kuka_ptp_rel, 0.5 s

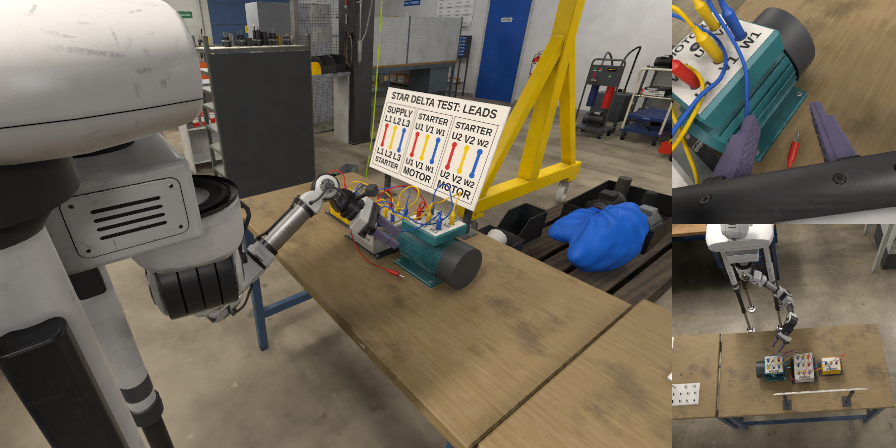R joints -82 43 59 106 -81 -80 -137, 757 172 131, 60 -56 -57, -72 -70 -7, 50. Torso joints 677. Base. Camera 176 -424 610, 49 73 -47, 83 -56 -1

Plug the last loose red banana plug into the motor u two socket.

PTP_REL {A1 -0.74, A2 -4.24, A3 1.90, A4 -5.54, A5 1.77, A6 2.88, A7 3.74}
